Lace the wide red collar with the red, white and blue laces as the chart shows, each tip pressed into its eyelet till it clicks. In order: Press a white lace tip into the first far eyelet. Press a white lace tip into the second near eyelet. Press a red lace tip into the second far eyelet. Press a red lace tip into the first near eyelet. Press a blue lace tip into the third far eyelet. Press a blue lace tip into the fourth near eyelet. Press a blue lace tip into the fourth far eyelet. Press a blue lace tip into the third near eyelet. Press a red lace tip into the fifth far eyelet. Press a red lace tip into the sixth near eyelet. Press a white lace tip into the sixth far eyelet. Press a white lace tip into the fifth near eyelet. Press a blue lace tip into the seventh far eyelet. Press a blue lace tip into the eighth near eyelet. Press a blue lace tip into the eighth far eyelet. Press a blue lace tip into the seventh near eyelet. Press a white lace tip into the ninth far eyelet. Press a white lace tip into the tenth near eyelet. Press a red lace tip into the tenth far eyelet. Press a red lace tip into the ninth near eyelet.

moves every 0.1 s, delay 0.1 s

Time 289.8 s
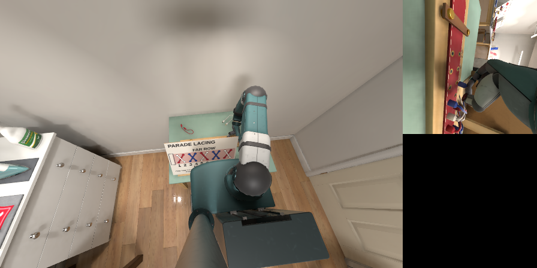C563 R550729348437566459554500416000t518535606i519549608m507544566e557612352 E494563

R502502501t500506498
Rt501507497i501493495m500500499
R499504501m500500498
R499505501t500508497i499492495
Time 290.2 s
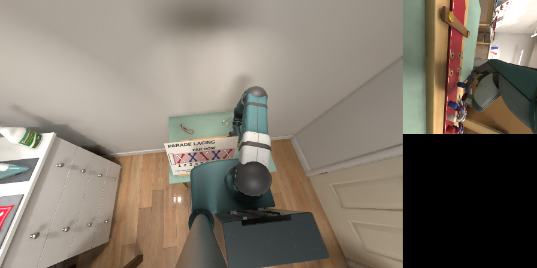C563 R551729349437566460554500416000t518535606i521549608m507544566e558613352 E494563

R500505500i501492494m500500498
R501505499m500501498
R500505500t501508496
R499505501
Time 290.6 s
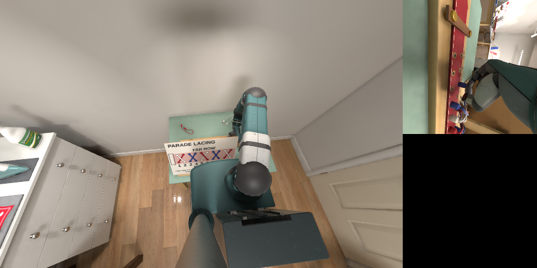C563 R551730348437566460554500416000t518536606i520549608m507545564e557614352 E494563

Rm500500499
hold
hold
R500503501t500506498i501493496m500500501
R500502501t500501500i500501499m500499505
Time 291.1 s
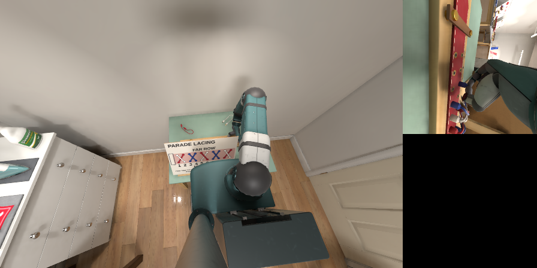C563 R551730348437567460554500416000t518536605i520550607m507545563e557614352 E494563

R500501501t500496500i499510500m500501507
R501499501t500494501i498513501m500499509
R502494501t500493502i498513501m500499507
R504487502t500496501i498506500
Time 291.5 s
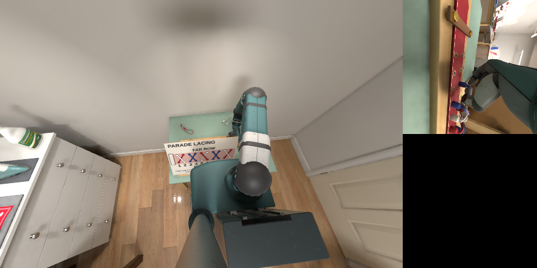C563 R551730348437567460554500416005t518532606i519560608m507544571e557614351 E494563

R506480503500502500500t500499500
R508477506501501501500i500499500
R512485515508497507500
R516496523517492513500
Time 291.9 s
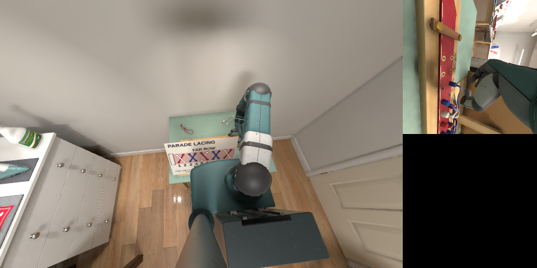C563 R553722351435566462553503415008t518530606i518564608m507543574e559608351 E494563

R518502526524487517500
R518503525527483517500
R517504525528479515500
R516504524527477513500
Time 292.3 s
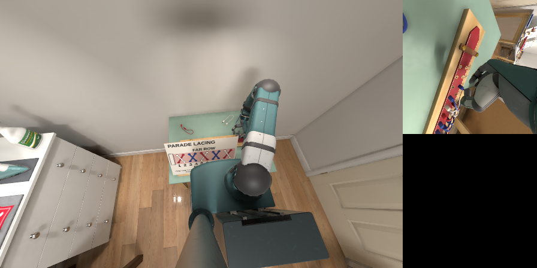C563 R561723362427561469563543435008t518530606i518563608m507543574e564601349 E494563

R516503525527475511500
R516503524526473508500
R517503525526472505500
R516504524525471503500
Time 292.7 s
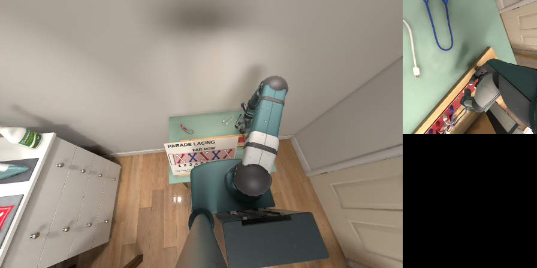C563 R568724372430563466570569483008t518530606i518563608m507543574e568596347 E494563

R516503524524470500500
R515503524522469498500
R515503524521468496500
R515503524521468493500
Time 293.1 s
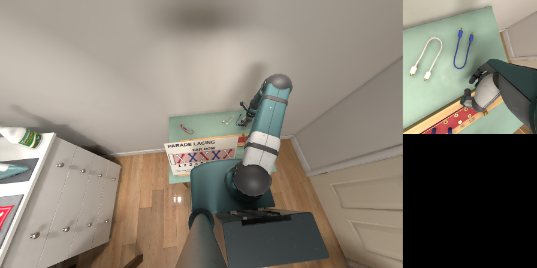C563 R575726382447575460565566538008t518530606i518563608m507543574e569592345 E494563

R515503524520468491500
R515503523518468489500
R514503523517468486500
R514503523517469484500
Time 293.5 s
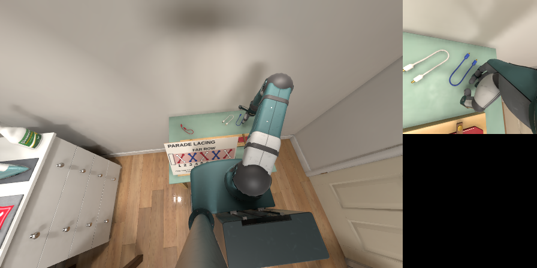C563 R583728392477591465544542579008t518530606i518563608m507543574e570592345 E494563

R513503523516470482500
R513503523515471480500
R513504523514471478500
R513506522513473477500
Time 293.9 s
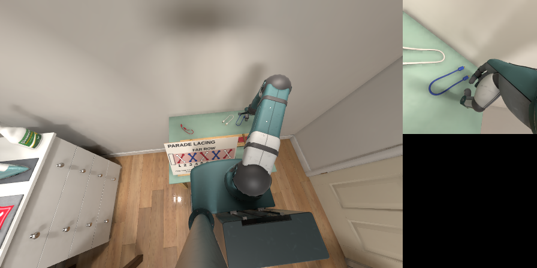C563 R590729403514598484511514598008t518530606i518563608m507543574e569593345 E494563

R511508519512476477500
R509510516510480478500
R508511513507487485500
R506511510503493492500
